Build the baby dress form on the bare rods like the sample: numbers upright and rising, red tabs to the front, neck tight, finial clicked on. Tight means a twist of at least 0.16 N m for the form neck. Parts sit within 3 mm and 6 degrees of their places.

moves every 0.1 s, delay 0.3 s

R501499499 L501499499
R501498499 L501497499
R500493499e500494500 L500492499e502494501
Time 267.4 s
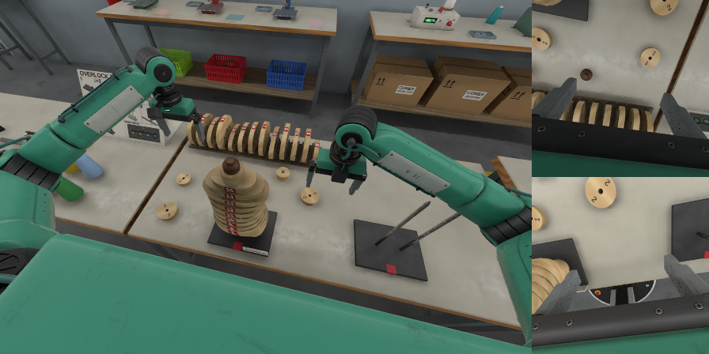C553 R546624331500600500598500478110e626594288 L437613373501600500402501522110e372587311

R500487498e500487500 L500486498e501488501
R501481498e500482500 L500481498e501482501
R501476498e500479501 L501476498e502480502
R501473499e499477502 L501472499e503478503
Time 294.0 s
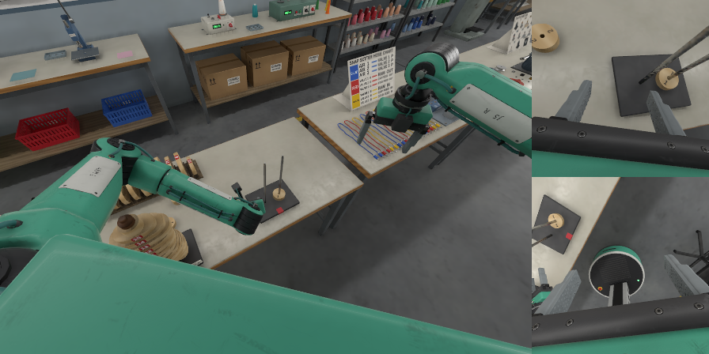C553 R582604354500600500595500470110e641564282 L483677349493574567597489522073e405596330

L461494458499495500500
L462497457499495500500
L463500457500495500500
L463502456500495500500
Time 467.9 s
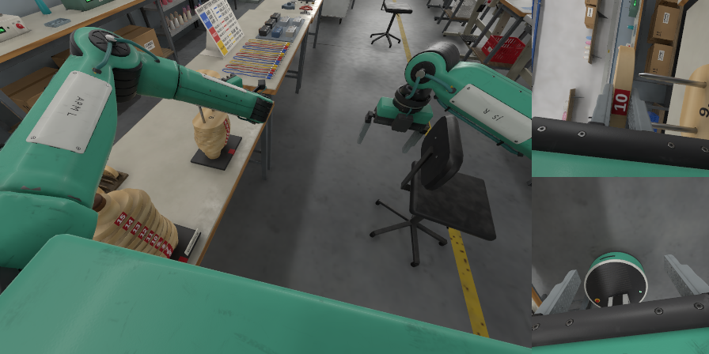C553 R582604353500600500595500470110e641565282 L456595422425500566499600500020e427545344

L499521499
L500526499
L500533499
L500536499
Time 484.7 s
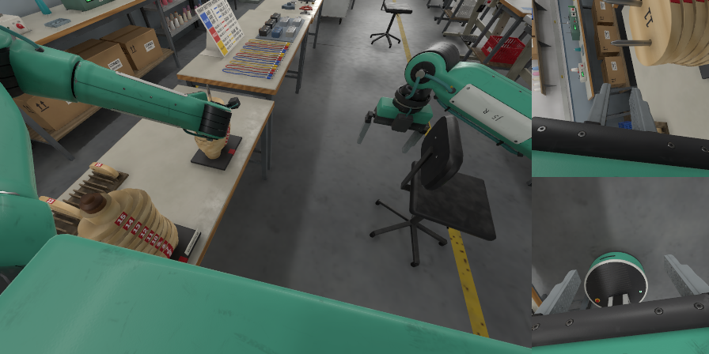C553 R582604354500600500595500470110e641565282 L440599389449540576512591460026e387534327

L460501462488510493500
L462504462489510493500
L463507461489510493500
L463509462489510493500
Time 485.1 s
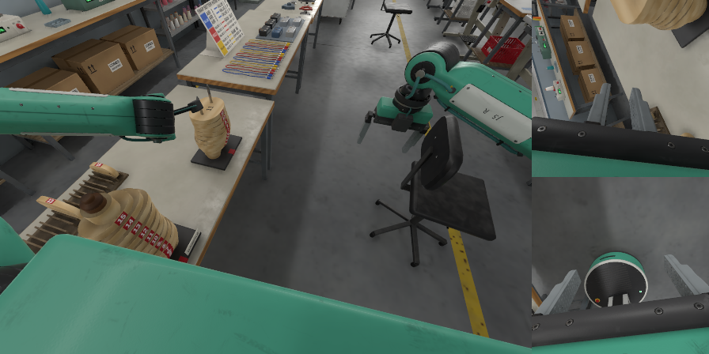C553 R582604354500600500595500470110e641565282 L424596373466559573513580442026e358543299

L462512462489510493500e490548419
L462515463490510493500e499546422
L462516463491510493500e508540429
L462517463490509494500e511530437
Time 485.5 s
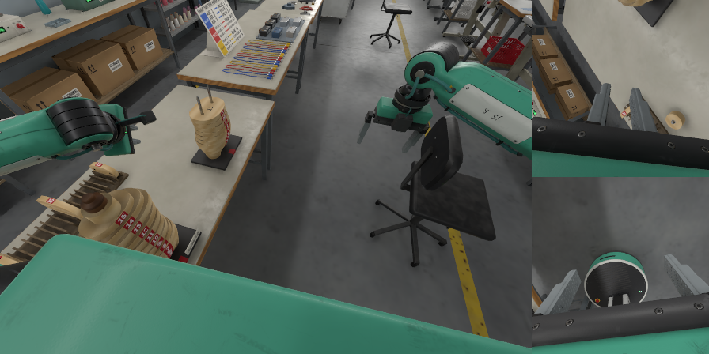C553 R582604354500600500595500470110e641565283 L408599357483573566511568428026e343562263

L462517464490509494500e513520446
L461516465491509494500e514514453
L460516465491508495500e513509460
L460516464491508495500e512505467
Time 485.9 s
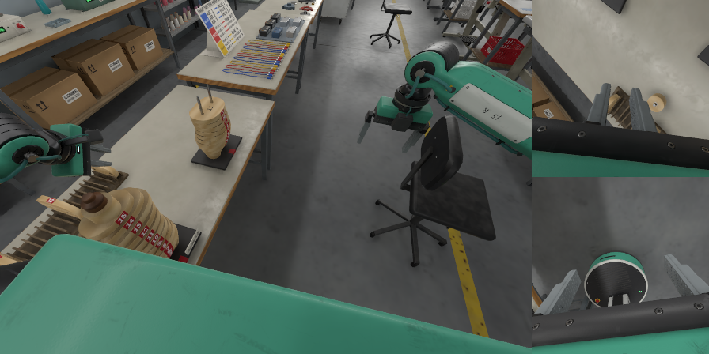C553 R582604354500600500595500470110e641565283 L391606342500583556506556417026e346579232

L459515465491507496500e511503473
L459514465491507496500e509501479
L459514466491507496500e506498484
L458515466491507496500e504497488
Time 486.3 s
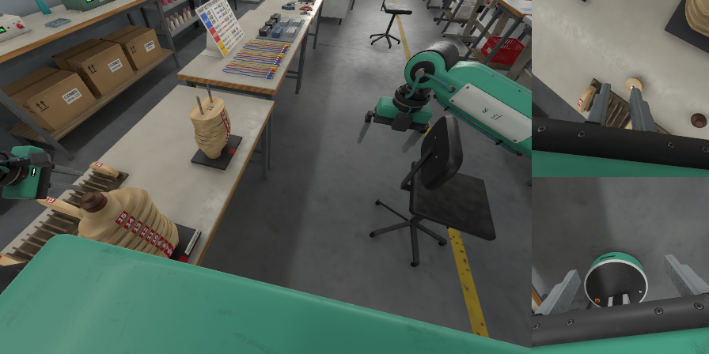C553 R582604354500600500595500470110e641565283 L374613328514589544500544410026e352584213

L457514466492506496500e502494493
L458514466492506496500e500492496
L458513466492506497500e498492500
L457513467492506497500e497492501
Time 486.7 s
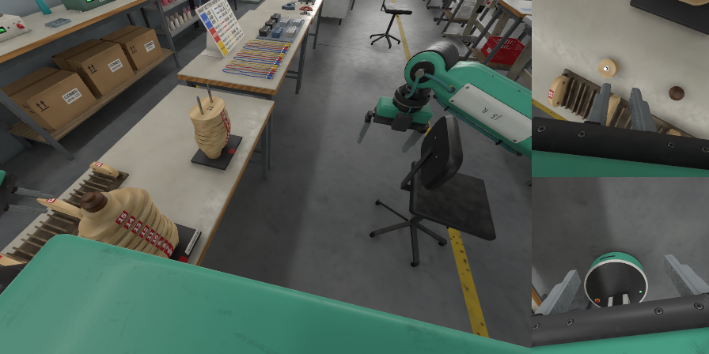C553 R582604354500600500595500470110e641565283 L356619314524592531493533406026e355584205

L457513467492505497500e495491505
L456513468492505498500e493490509
L456512468492506498500e492490512
L456512468492506498500e491489514
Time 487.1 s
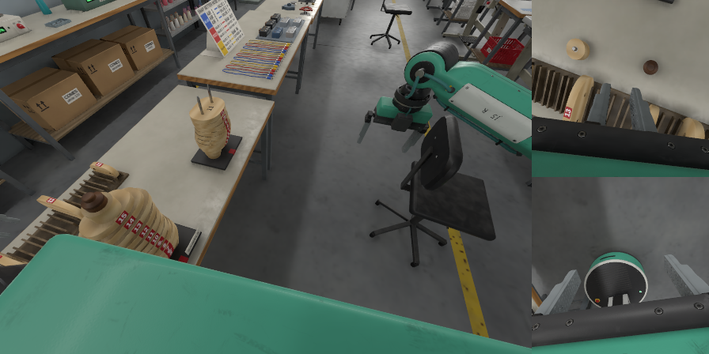C553 R582604354500600500595500470110e641565283 L338626300532593518486523404026e355581203

L456512468492505498500e487481519
L455512469492505498500e486476523
L457510471492504499500
L463509474493504499500
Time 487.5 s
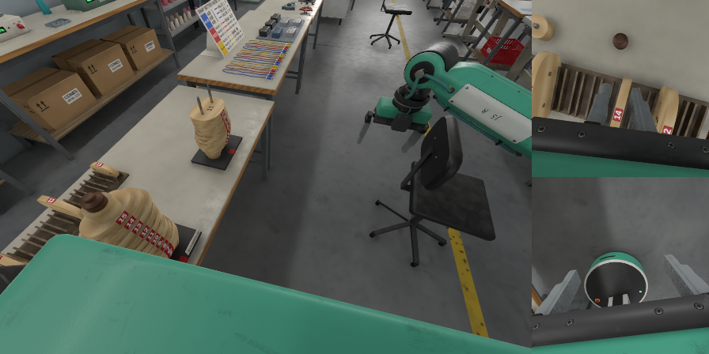C553 R582604354500600500595500470110e641565283 L319631287537593505479513403026e352577207

L471507480495503500500
L479505486496502500500
L487502491
L495500496
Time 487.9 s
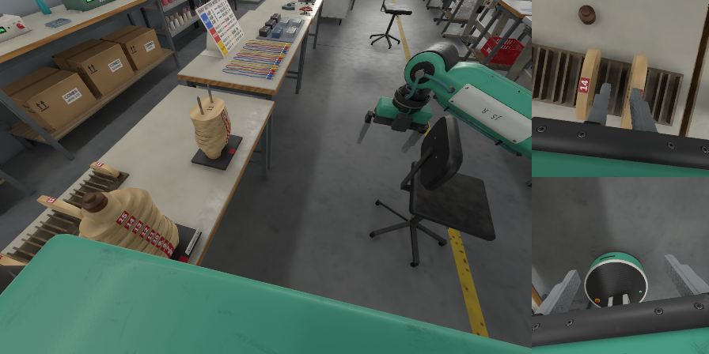C553 R582604354500600500595500470110e641565283 L301637275541591493473504404026e348570217

hold
hold
hold
hold
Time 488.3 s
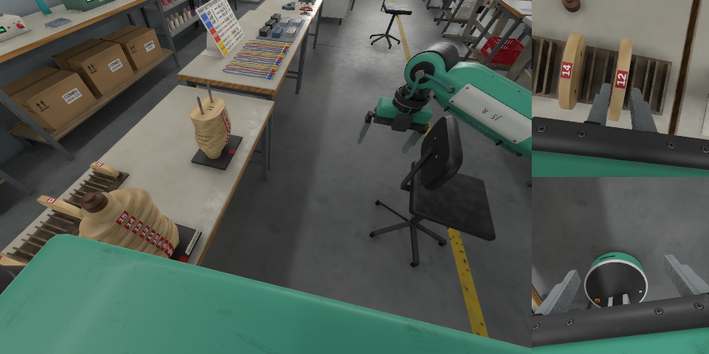C553 R583604354500600500595500470110e641565283 L295638271541591489472501404026e346569222

hold
L501500500
hold
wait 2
L502505498500501500507
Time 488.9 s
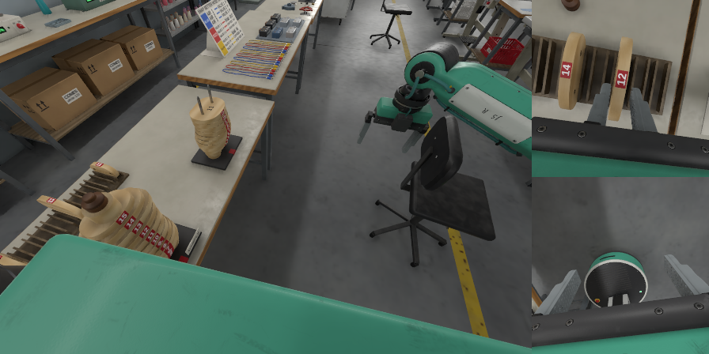C553 R582604354500600500595500470110e641565283 L295639271540591489472501404026e346569222

L504513496
L507519496499500500500e502511499
L509521495
L510522496
L510521496
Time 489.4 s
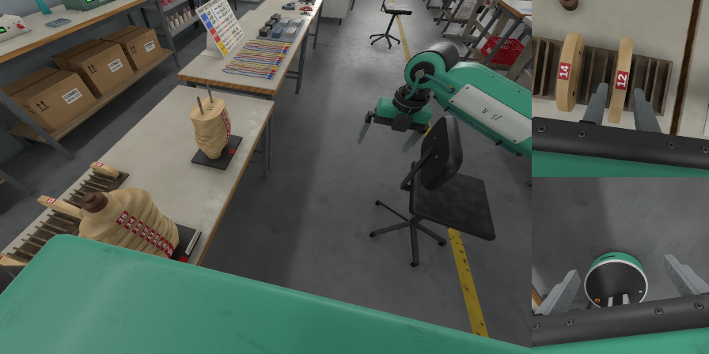C553 R582604354500600500595500470110e641565283 L295641271540591488471501404033e346570222

L509517497
L507512497
L504506498
L502501499
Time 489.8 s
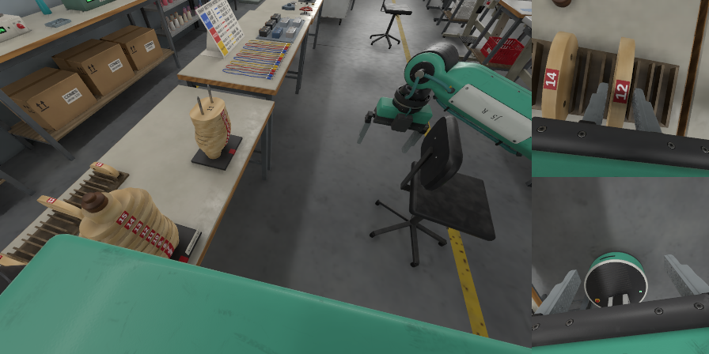C553 R582604354500600500595500470110e641565283 L299651269541591487471500404033e347574220

hold
hold
hold
hold
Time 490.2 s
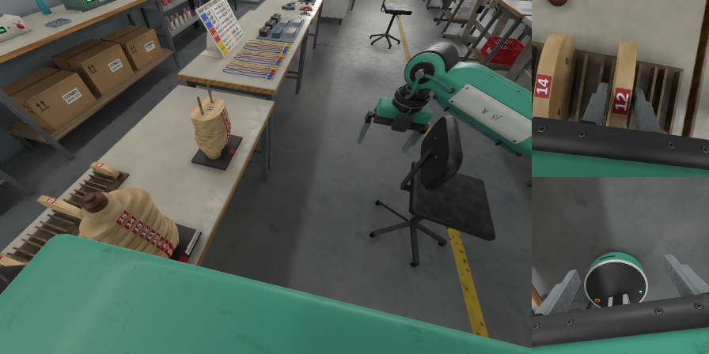C553 R582604354500600500595500470110e641565283 L301655269540591487471500404033e348576220

L500498498
hold
hold
hold
L501499499500500500467
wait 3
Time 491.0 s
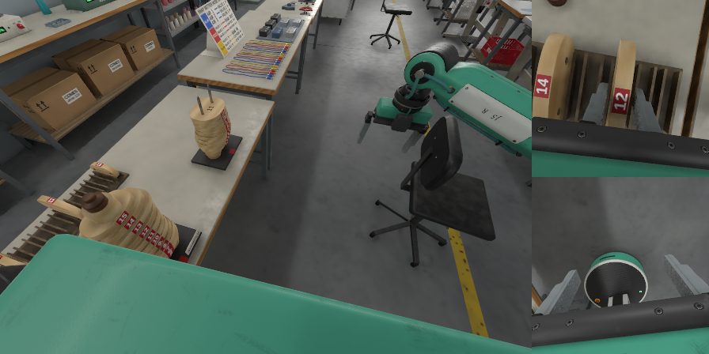C553 R582604354500600500595500470110e641565283 L301654268540591488471500404033e348575219

L498494500
L495486501
L491477503
L489469503e496491507
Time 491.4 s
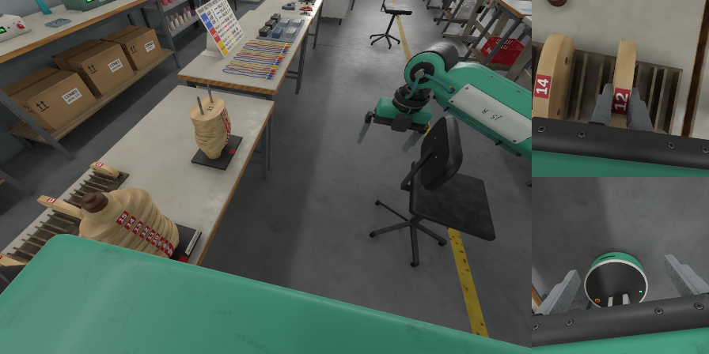C553 R582604354500600500595500470110e641565283 L301654268541591487471500404020e348575219

L492465506501500501500
L499465510502499502500
L510466517504498503500
L521467523506497504500e505496482
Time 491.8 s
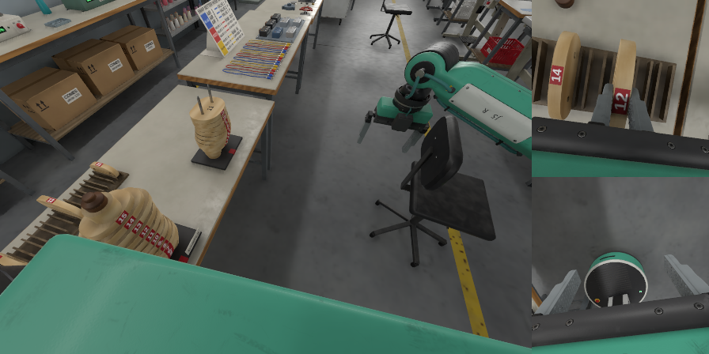C553 R583603354500600500595500470110e641565283 L297644270540591488471500404020e347571221

L530469527507496505500e509502476
L536471529508495506500
L539473530508495506500
L541473531509495506500e508504482
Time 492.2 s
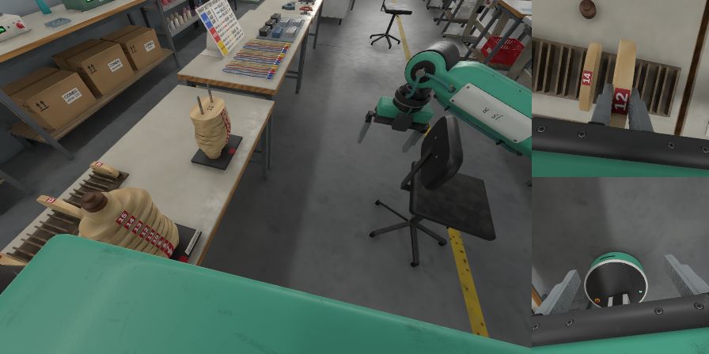C553 R583604354500600500595500470110e641565283 L302630278535593495474504404020e348568216

L540474531509495506500e506506488
L539474531508495506500e504506493
L539474531508495505500
L540474532509495506500
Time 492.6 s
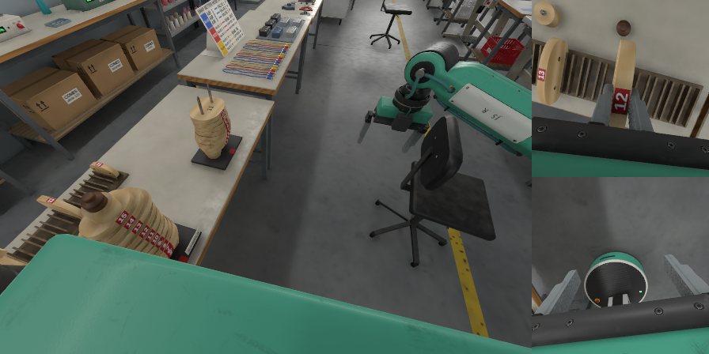C553 R582604354500600500595500470110e641565283 L318619291526596508480514403020e351569207

L540475531509495506500e499502503
L540475531508495506500e497503507
L540474532508495506500e495502511
L540475533509495506500e493499516
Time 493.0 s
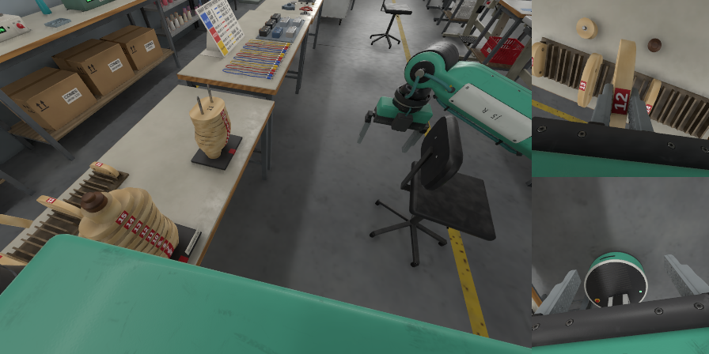C553 R582604354500600500595500470110e641565283 L335609305516597521486523404020e352570204

L541476533509494506500e491496522
L540477532508494506500e490496526
L540476532508494506500e489495532
L540477533509494506500
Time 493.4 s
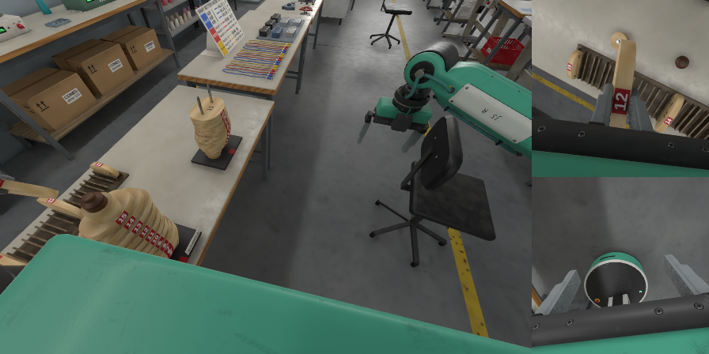C553 R582604354500600500595500470110e641565283 L351599319505594533491534406020e350570209

L540479533509494506500
L540479533509494506500
L541480534508494506500e491487556
L540481535508493506500e494486562
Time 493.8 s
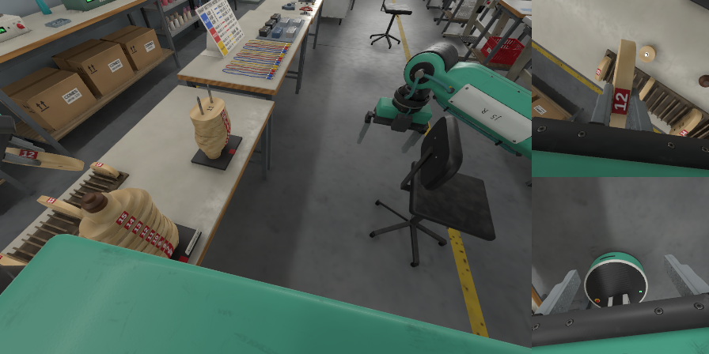C553 R582604354500600500595500470110e641565283 L368590333493590544496544410020e346568221

L540483536509493506500e499485566
L540485535509493506500
L541488535510492506500
L540490537510492505500
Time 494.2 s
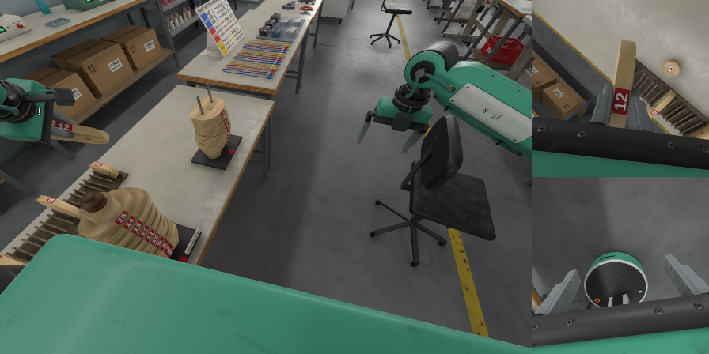C553 R582604354500600500595500470110e641565283 L385582348480583553501554416020e342562243

L540493538511492505500
L539496538512492506500
L539499538514492506500
L539502539514492506500e536492564
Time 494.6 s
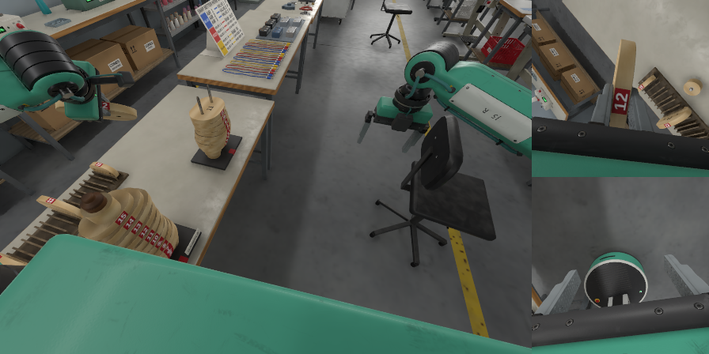C553 R582604354500600500595500470110e641565283 L402578364468573560505565424020e345555272

L538504539515491505500e540496561
L536505539516491506500e542501556
L535508538516492506500e547503552
L535510538516492506500e549498548
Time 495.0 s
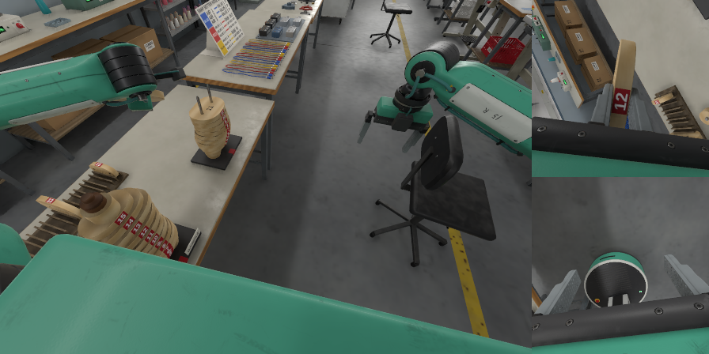C553 R582604354500600500595500470110e641565282 L418579381454557568508579439020e357551300

L534511537517492505500e555489545
L532512536517492506500e559483541
L530513535517492506500e564484537
L529513534517492506500e569485533
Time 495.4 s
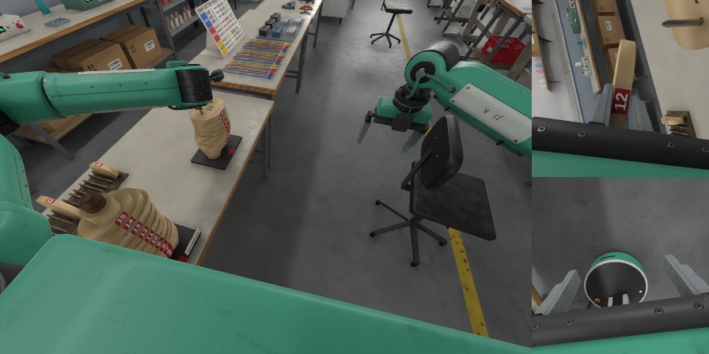C553 R582604354500600500595500470110e641566282 L433584398441537572508591460020e376552321

L527513531516492505500e571490528
L523512527513493505500e565497521
L517509521510495504500e552503514
L511506515508496503500
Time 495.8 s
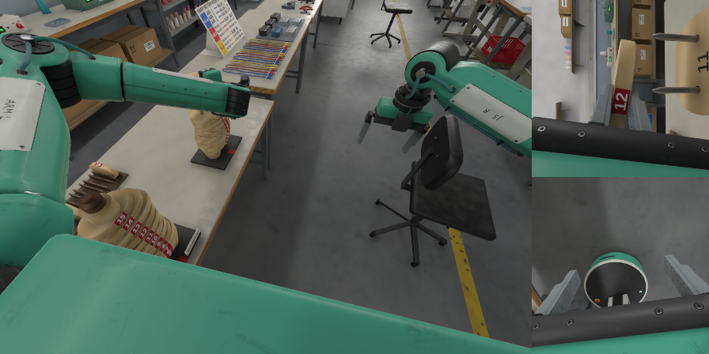C553 R582604354500600500595500470110e641565282 L446590413431513571504599485020e402545337

L505503508505498501500
L500501503
L498499500
hold
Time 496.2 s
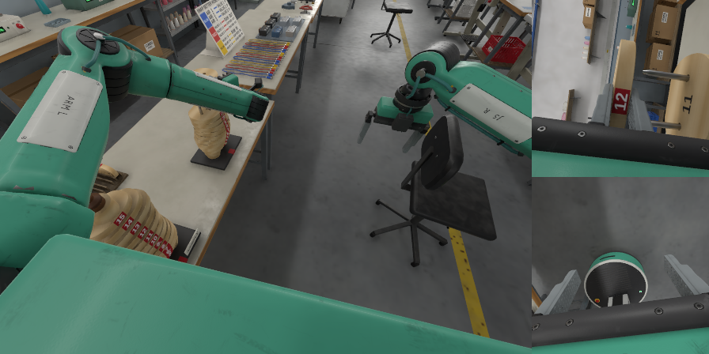C553 R582604353500600500595500470110e640565282 L453594422425500566500600499020e423545344

L499499499500499501500
hold
hold
L498506498500501500500
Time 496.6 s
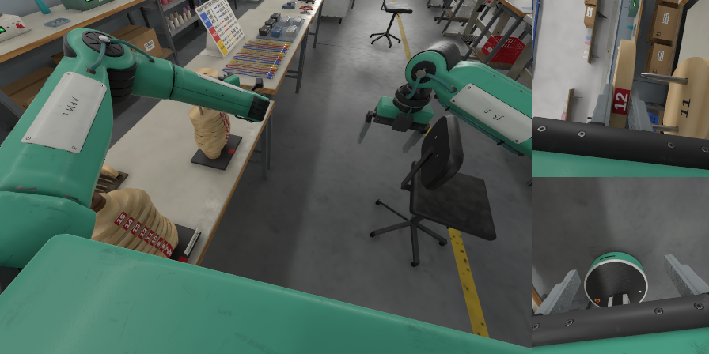C553 R582604353500600500595500470110e641565282 L453594422425500566500600500020e425546344

L497514498
L497519499500501500500
L499519499
L500518499
